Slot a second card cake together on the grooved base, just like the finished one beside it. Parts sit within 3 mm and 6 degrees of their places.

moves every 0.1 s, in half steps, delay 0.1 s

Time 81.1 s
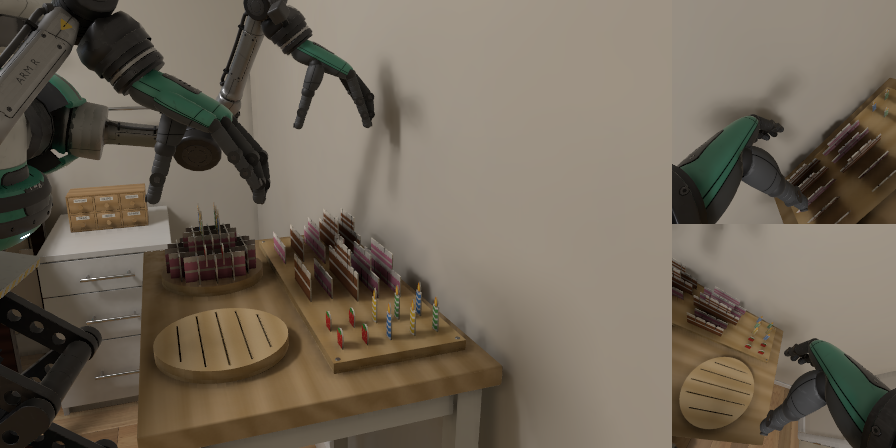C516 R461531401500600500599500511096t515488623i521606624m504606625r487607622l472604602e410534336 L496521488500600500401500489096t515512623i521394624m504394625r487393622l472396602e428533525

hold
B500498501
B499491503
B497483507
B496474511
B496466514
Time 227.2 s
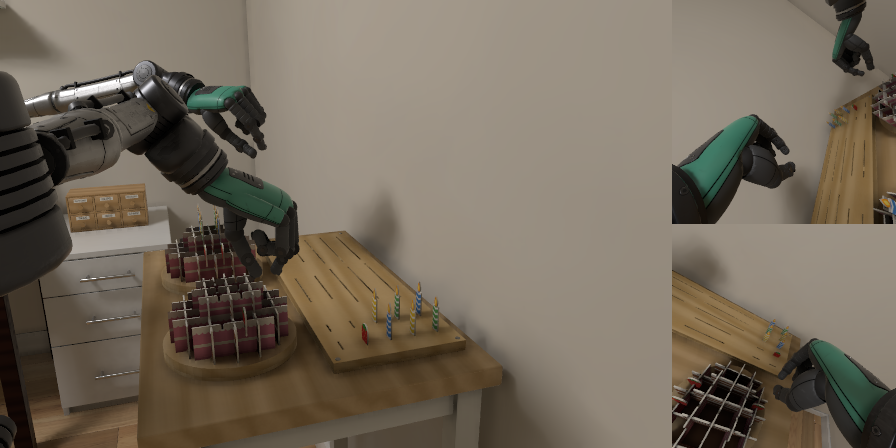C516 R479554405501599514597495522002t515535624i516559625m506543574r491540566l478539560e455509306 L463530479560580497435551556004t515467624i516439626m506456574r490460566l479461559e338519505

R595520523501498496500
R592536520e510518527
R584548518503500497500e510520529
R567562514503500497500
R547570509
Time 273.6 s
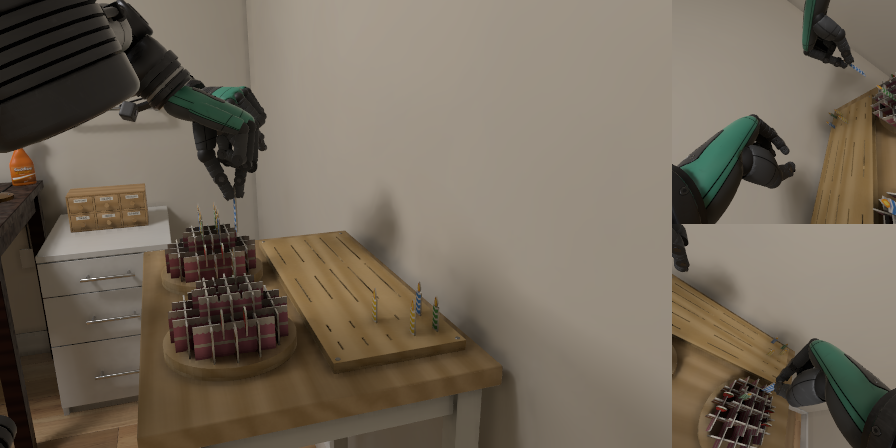C516 R463536422508600502598492520000t515539624i517551625m507545563r490542556l478542551e455494332 L463530479560580497435551556004t515467624i516439626m506456574r490460566l479461559e338519505

R482568500
R496556501
R498536500
R498516500
hold
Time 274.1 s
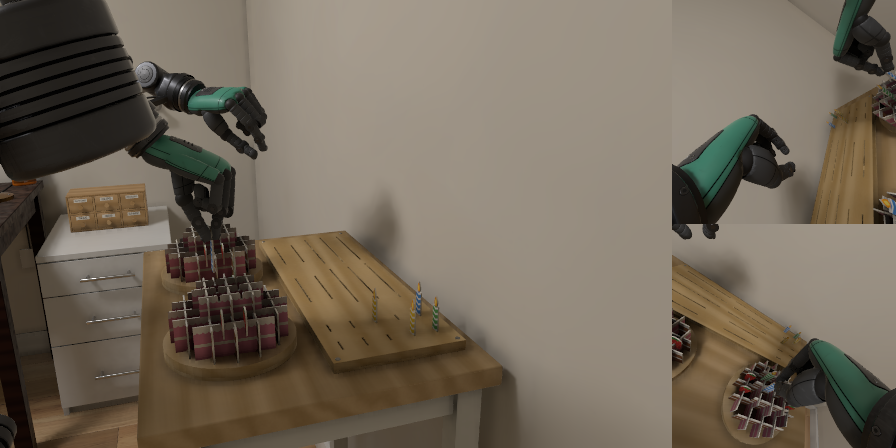C516 R457550422506600503598493520000t515539624i517551625m507545563r490542556l478542551e456499334 L464530479560580497435551556004t515467624i516439626m506456574r490460566l479461559e338519505

hold
hold
R500504500502502499500t503511496i501492497l500500499
R500508500505504495500t503509497i501494498r500501500
R500510500503504497500t503507497i501495498m500500501l501500500
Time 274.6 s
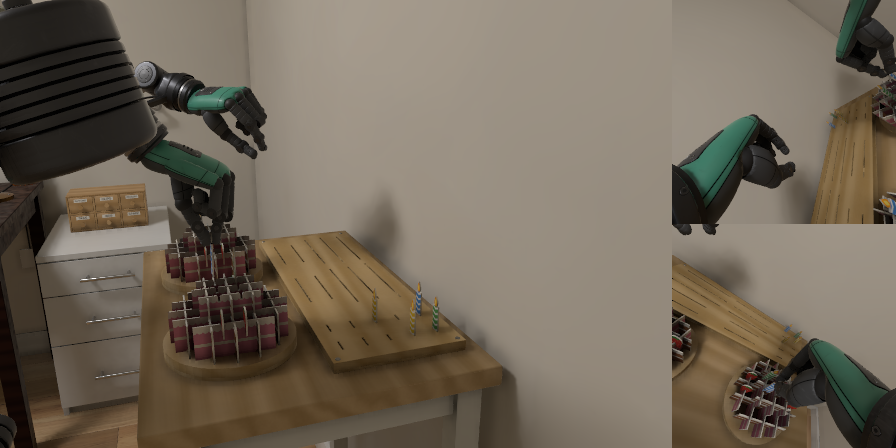C516 R456551422507600504598492519000t515540624i517552626m507545563r490542556l478542551e456500334 L464530479560580497435551556004t515467624i516439626m506456574r490460566l479461559e338518505

R500512500t502506498m500500502r500500502l501500502
R500514500t501505499m500500503r500499502l501499502
R498514500t500504499i500495499r500499503l500499502e500498500
R498514500m500499503r500499502l500499502
R498512500t501504499r500499502
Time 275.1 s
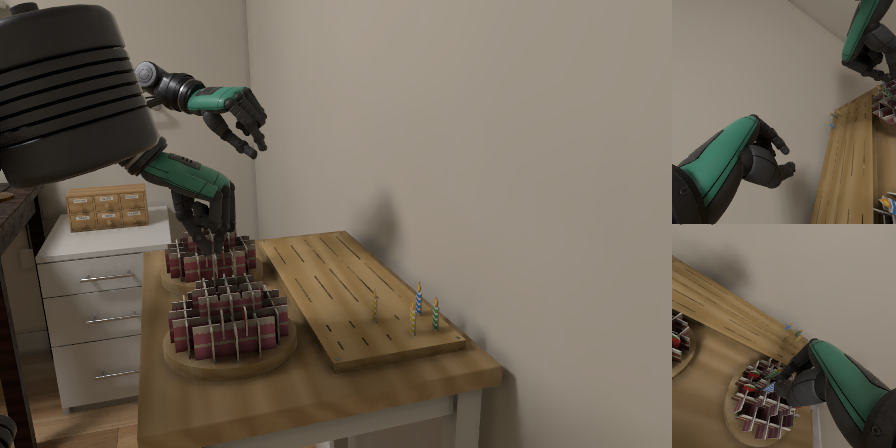C516 R457554422508600505598491517000t515539624i516553626m507544566r490542559l478541553e457501335 L464530479560580497435551556004t515467624i516439626m506456574r490460566l479461559e338519505

R500510502m500500502l501500502
R500508502i501496499r500500502
R500504500t501504499m500500501
Rm500500501r500500501
hold
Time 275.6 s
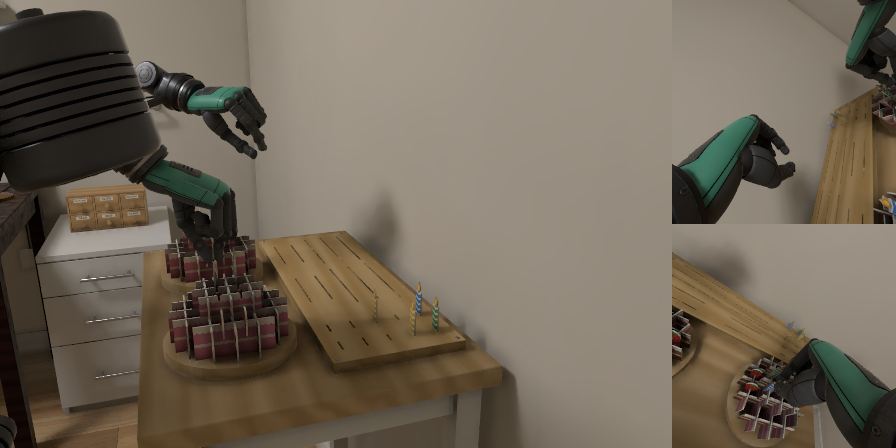C516 R456556423508600505598491517000t515539624i517552626m507544569r490541561l479540555e457502335 L463530479560580497435551556004t515467624i516439626m506456574r490460566l479461559e338519505

Rm500500501l500499501
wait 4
Rt501502499i500497499
Rt500501500i500499500
Rt500499500i500501500
Rt500499500i500502501
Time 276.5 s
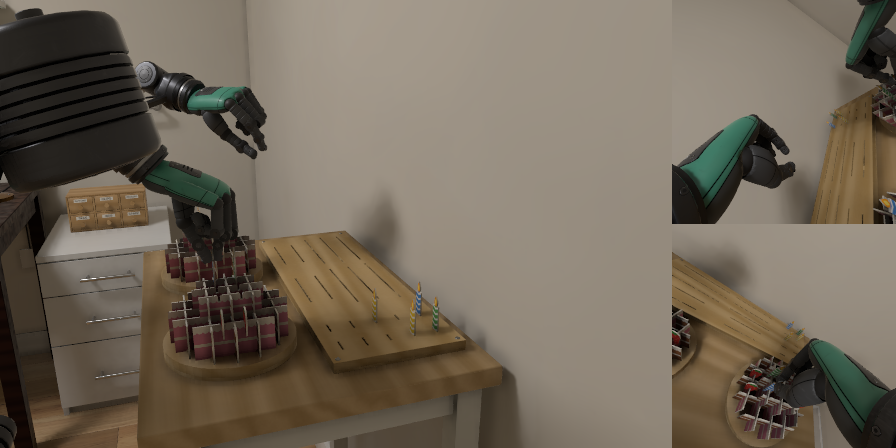C516 R456556423508600505598491517000t515538625i517552626m506544570r490541562l478539556e457502335 L463530479560580497435551556004t515467624i516439626m506456574r490460566l479461559e338519505

Rt500498500i500502500
Rt500498500i500503500
Rt500496500i499507500m500500502r500500502l500500501
Ri499508500m500500503l500500502
Rt500498500m500500503r500500502
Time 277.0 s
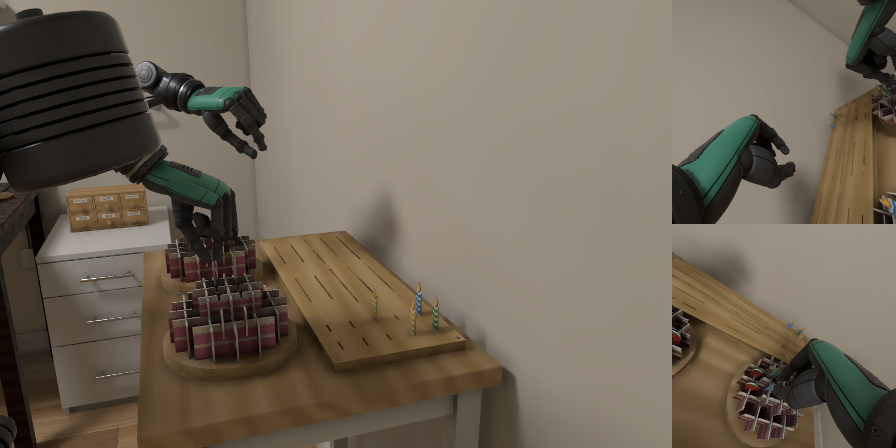C516 R456556423508600505598491517000t515535625i517553626m506544570r490541562l478539556e457502335 L463530479560580497435551556004t515467624i516439626m506456574r490460566l479461559e338519505

Rt500501500i499503499m500500502r500500502l501500502
Rm500500502
hold
R500496500r500499501
R500478500
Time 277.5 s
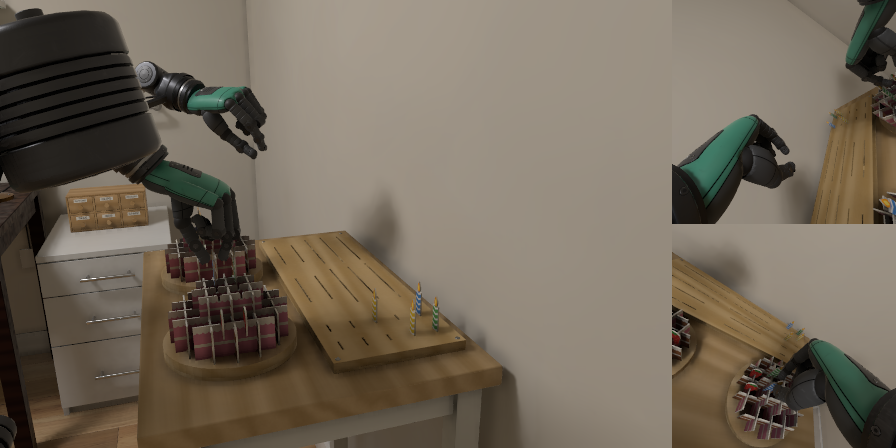C516 R456556423508600505598491517002t515535625i516559626m507544574r490541565l479539559e457502335 L463530479560580497435551556004t515467624i516439626m506456574r490460566l479461559e338519505

R500456500
R504432501
R514422501
R543434502500498500500e493478486
R573460505498496500500e498490483
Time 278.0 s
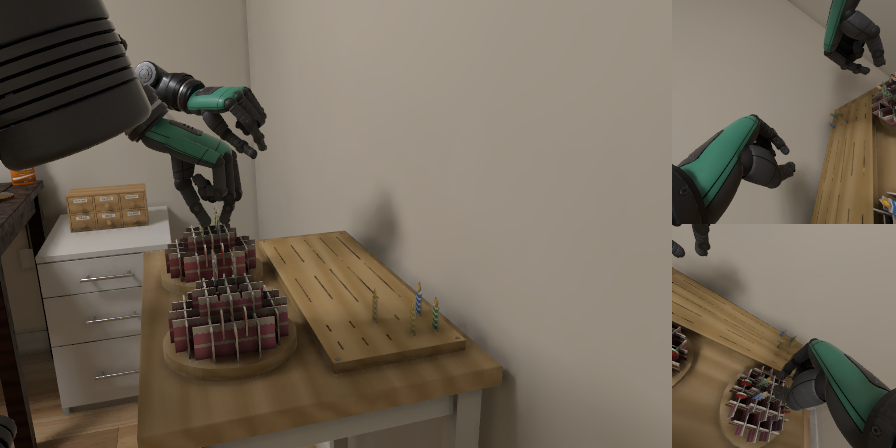C516 R459542423508600505598491518002t515535625i516559626m507544574r490540566l479539559e456497334 L463530479561580497435551556004t515467624i516439626m506456574r490460566l479461559e338519505

R593492508e505506489
R598518511498496500500e506516493
R599532509
R597538509500496498500
R597540507500496498500
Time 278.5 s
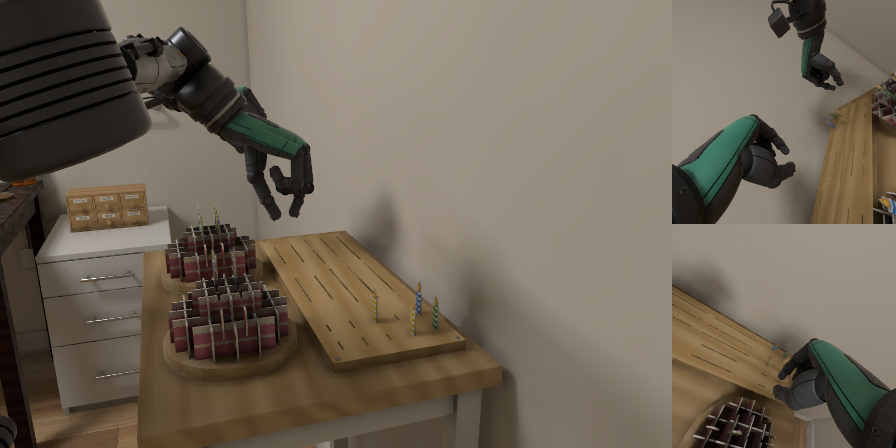C516 R483543425507600503597492521002t515535625i516559626m507544574r490540566l479539559e456499332 L463530479560580497435551556004t515467624i516439626m506456574r490460566l479461559e338519505

R595542506499496498500
R591550507e505528515
R581560507500498498500e504528517
R563568505500498498500
R542576504500498498500
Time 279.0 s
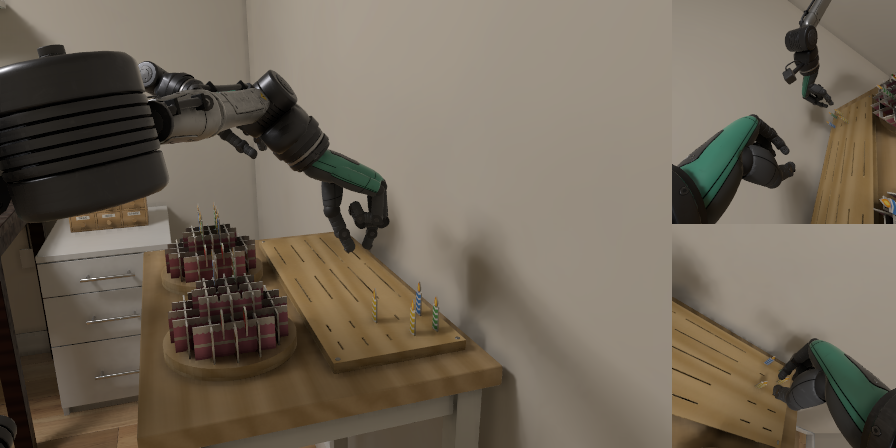C516 R507556427508600502597492524002t515535625i516559626m507544574r490540566l479539559e458507335 L463530479560580497435551556004t515467624i516439626m506456574r490460566l479461559e338519505

R522572503
R508562502
R500544500
R498530500
R498514500
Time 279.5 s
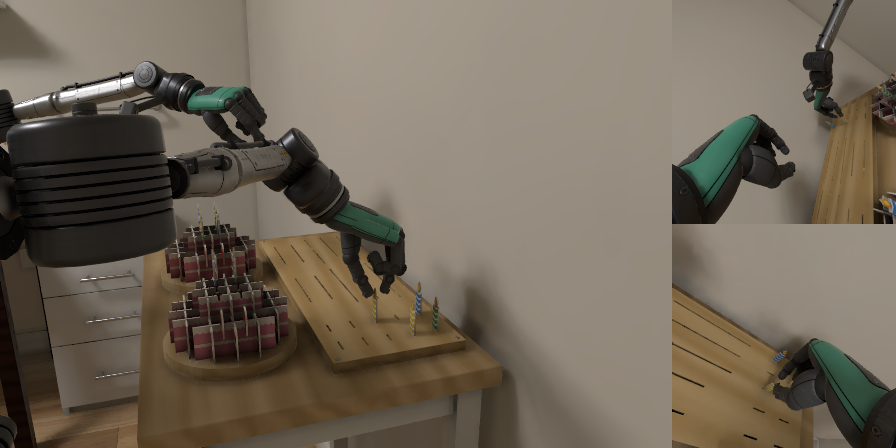C516 R511572427508600502597491524002t515535625i516559626m507544574r490540566l479539559e459516338 L463530479560580497435551556004t515467624i516439626m506456574r490460566l479461559e338519505

hold
hold
Rt500501500i500498500
Rt500506500i501494500
Ri501494500
Rt500506499i501493499
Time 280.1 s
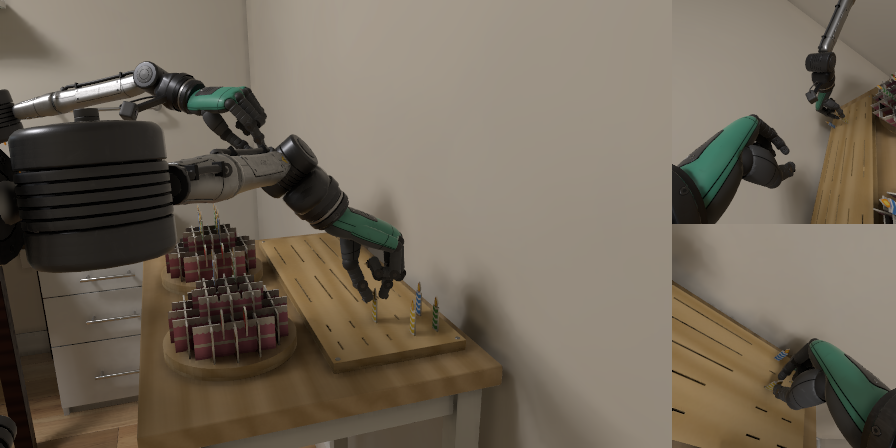C516 R511573427508600503597491524000t515536625i516557626m507544574r490540566l479539559e459516338 L463530479560580497435551556004t515467624i516439626m506456574r490460566l479461559e338519505

hold
R500498500t501507497i501492497m500500498r500500499l500500499
R502494500t501512496i502488495m500500497r500500497l500500497
R502488500t501513495i502487495m500500497
R500484500m500500497r500500497l501500497e499486504
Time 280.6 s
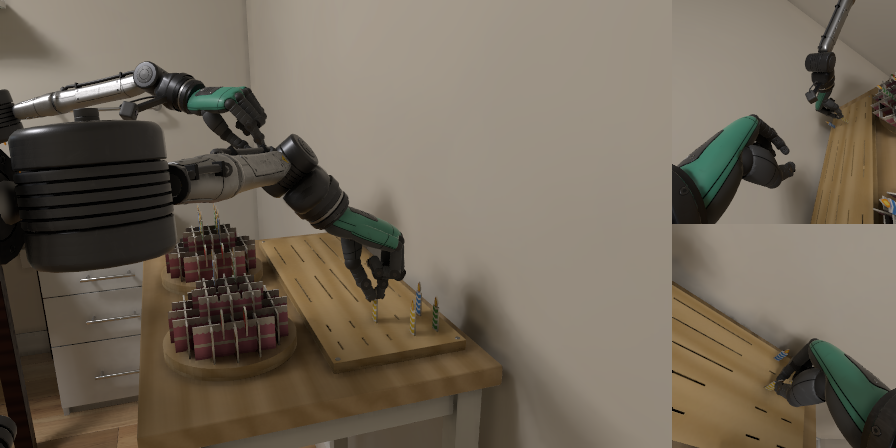C516 R511573427508600503597491524000t515540624i516552625m507544573r490540565l479539558e459516338 L464530479560580497435551556004t515467624i516439626m506456574r490460566l479461559e338519505

R500474500m500500497r500500497
R498462500t502512496m500500497l501501498
R484448496m500500497r500500497l500500498
R463438491
R437440487m500500497r500501497l500500498
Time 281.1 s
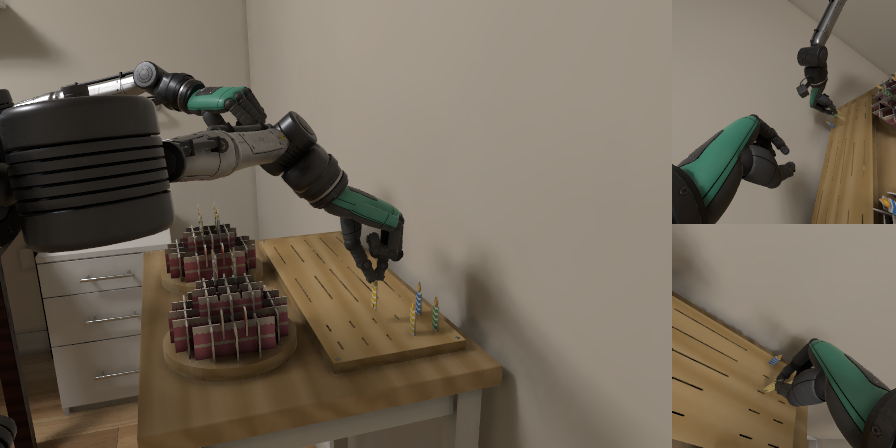C516 R510564427508600503597491524000t515541624i516552626m507544568r490540560l479540554e459512337 L464530479560580497435551556004t515467624i516439626m506456574r490460566l479461559e338519505

R416452482500502500500e497466470
R404464479500504500500m500500497l500501498e495464470
R400468478m500501498r500501499
R402470479500502502500
R404468479500502500500
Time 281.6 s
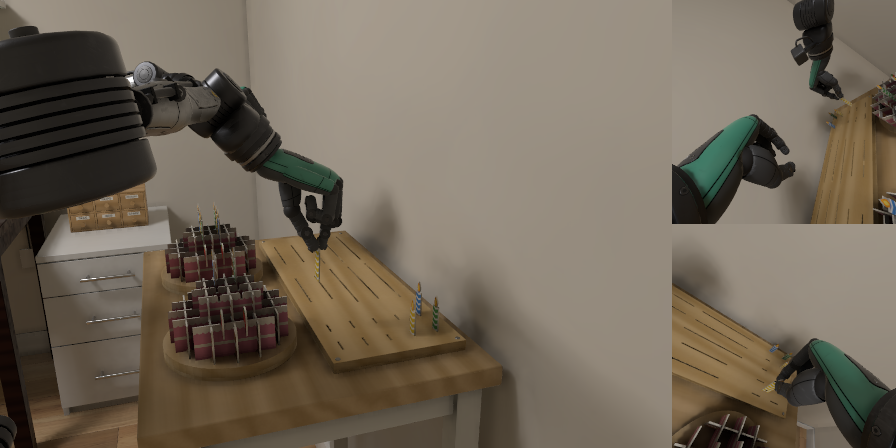C516 R489552423509599503597490523000t515541624i516552626m507544564r490541557l479540552e458504329 L463530479560580497435551556004t515467624i516439626m506456574r490460566l479461559e338519505

R412474483500502500500m500500499r499501499l500501500e493474496
R422482483
R441498488500502502500
R463516493
R482520498
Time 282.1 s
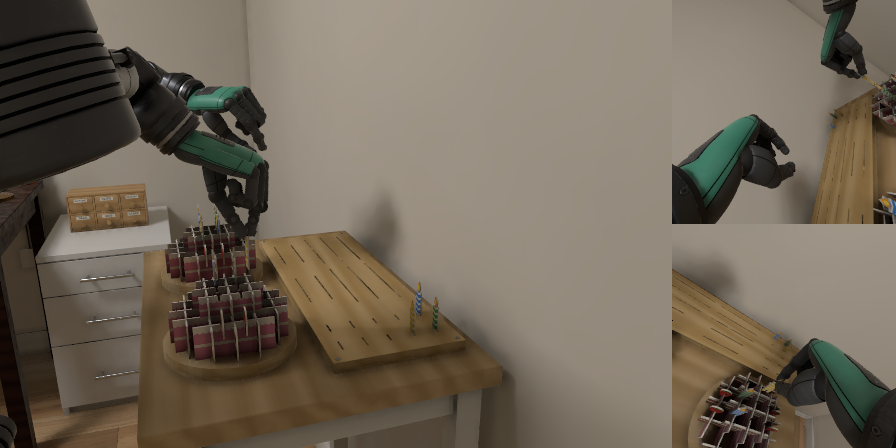C516 R467547418510599504597489521000t515541624i516552626m507545563r490542556l478541551e457499327 L463530479561580497435551556004t515467624i516439626m506456574r490460566l479461559e338519505

R492512498
hold
hold
hold
R499504498501500496500t502509497i502490496r500501499
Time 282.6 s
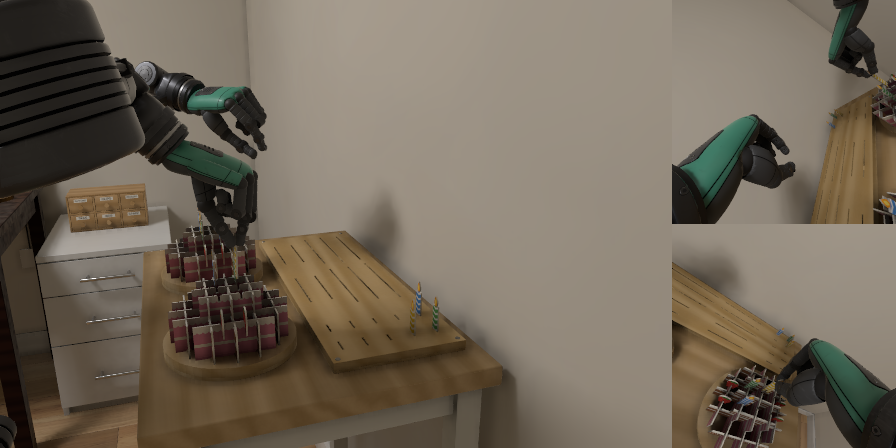C516 R465550418510599504597490521000t515541624i516552626m507545563r490542556l478541551e457500327 L463530479560580497435551556004t515467624i516439626m506456574r490460566l479461559e338519505

R497510495504500493500t502507498i502492497
R497514495t502506498i501494498m500500501r500500501
R499514498t501505498m500500502l501500501
R500514500t501504499i500495499m500500503r500499502l501499502
R500514500m500499503r500499502
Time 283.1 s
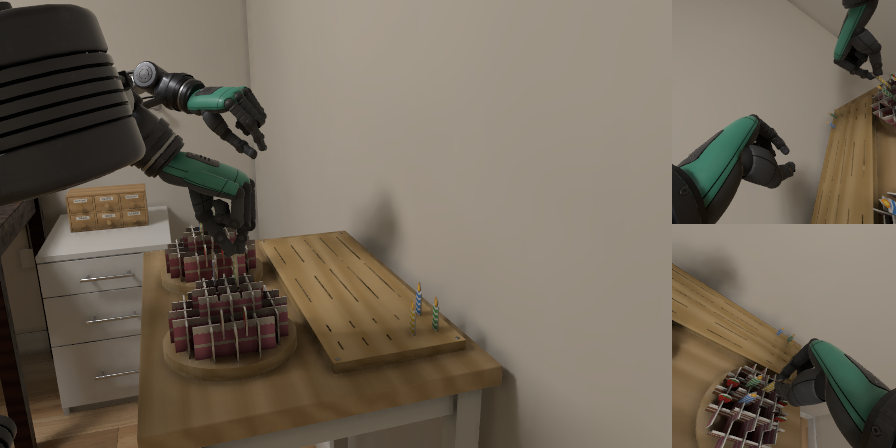C516 R465553417513599506597486521000t515540624i516553626m507545564r490542557l478541552e457501327 L463530479560580497435551556004t515467624i516439626m506456574r490460566l479461559e338519505

R500512500t501504499i501496498m500499503r500499502l500499502
R500512500t501504499r500499502
R498512500i500498499m500500502r500500502l500500502
R498510500
Rm500500502r500500501
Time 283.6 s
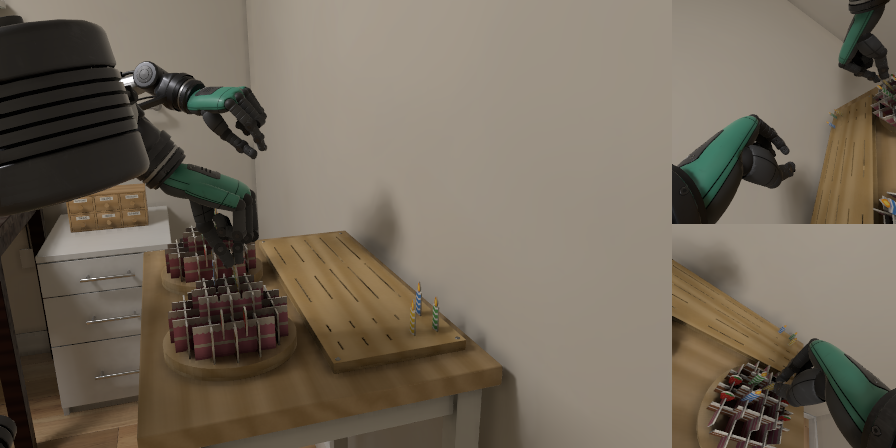C516 R465556417513599505597487521000t515538625i517551625m507544568r490541560l478540555e458503327 L463530479560580497435551556004t515467624i516439626m506456574r490460566l479461559e338519505

hold
Rr500500501l501499501
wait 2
R504500501
R506500501
hold
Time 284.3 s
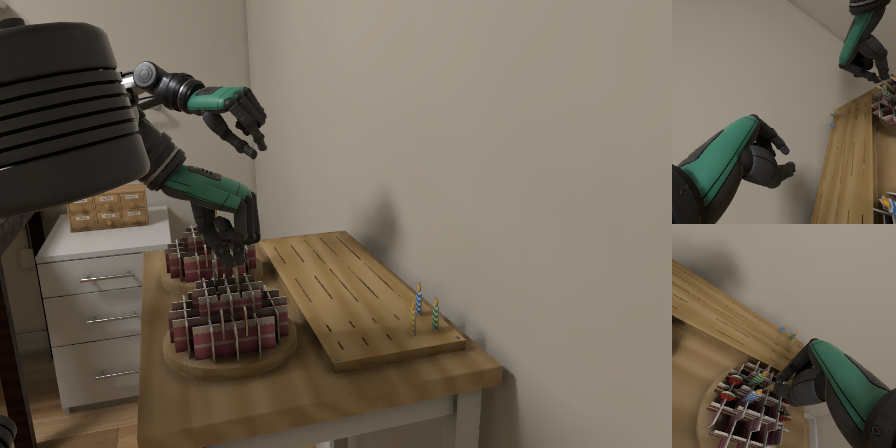C516 R465556417513599505597486521000t515538625i517551625m507544570r490541562l479539556e458503327 L463530479560580497435551556004t515467624i516439626m506456574r490460566l479461559e338519505

R502500500
hold
hold
R500492500t501508497i500499499
R500484500t502510497i501497499m500500499r500500499l500501499
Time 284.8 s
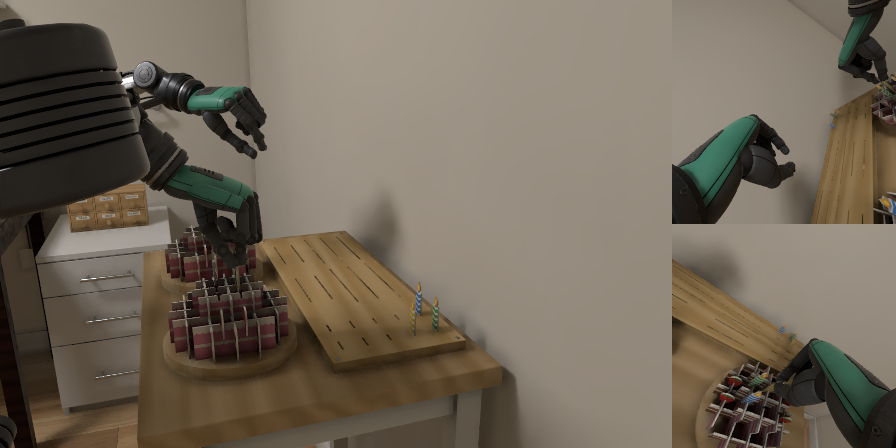C516 R465556418513599505597487521000t515538625i517551625m507544570r490541562l479539556e458504327 L463530479560580497435551556004t515467624i516439626m506456574r490460566l479461559e338519505

R500478500t501510497m500500497r500500497l500501498
R500478498t501509498i500497499e497486497
R500480498m500500497r500501497l500501498e497486497
R500482500t502509497m500501498l500501498e497486497
R500486500e499494498
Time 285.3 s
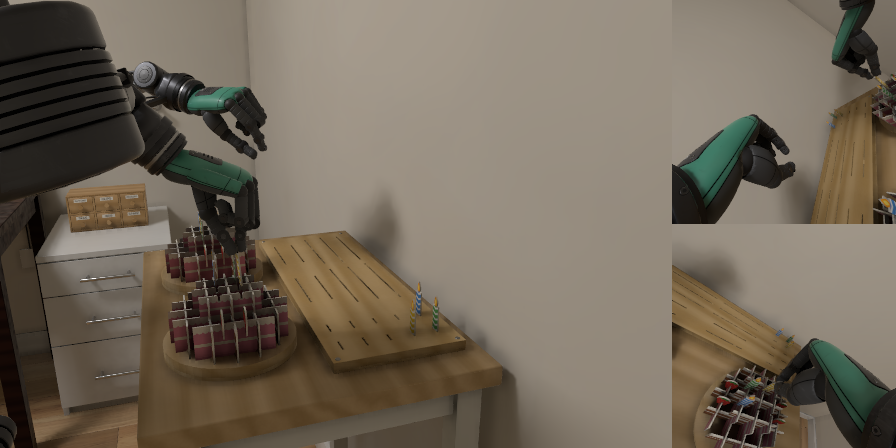C516 R466551417513599505597487521000t515539625i517551625m507544566r490542558l478541553e457501327 L463530479560580497435551556004t515467624i516439626m506456574r490460566l479461559e338519505

hold
hold
hold
R500504500503504507500t502508498i500497499
R500508500503508513500t502507498i500498499
R500510498502508511500m500499501r500500501l501499501
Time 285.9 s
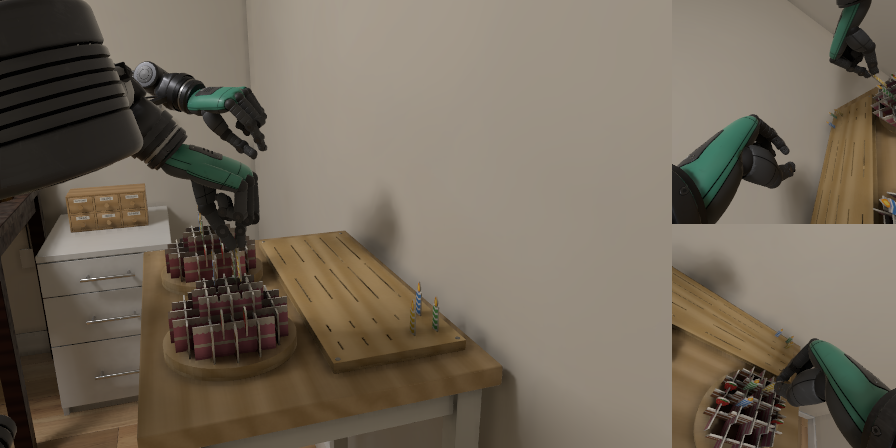C516 R466550418511599506597488520000t515539625i517551625m507545565r490542558l478541552e457501326 L463530479560580497435551556004t515467624i516439626m506456574r490460566l479461559e338519505

R500512498t501506498m500499502r500499502l501499502
R500514500i500499499m500499502
R500514500t501506498m500500502r500499502
R500512500m500500502l500500501
R498512500t501505499l500500501
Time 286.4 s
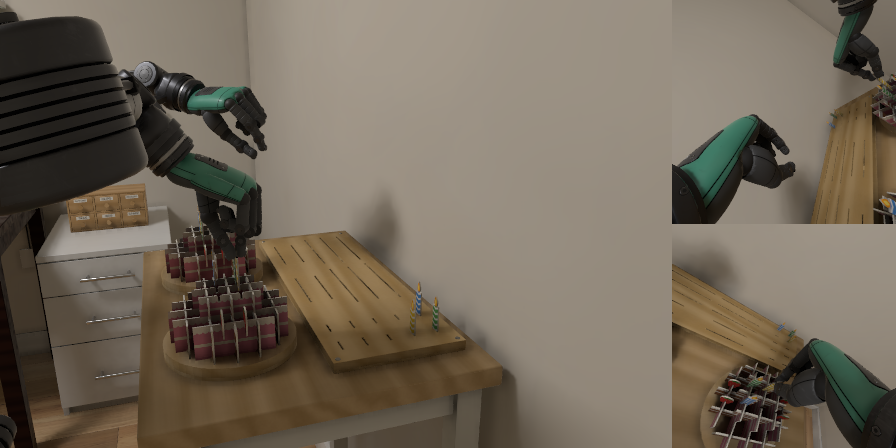C516 R466554417506600506598493516000t515538625i517551625m507544567r490541560l479540554e458503327 L463530479560580497435551556004t515467624i516439626m506456574r490460566l479461559e338519505

R498512500r500500501
R500510500m500500501l500500501
hold
hold
hold
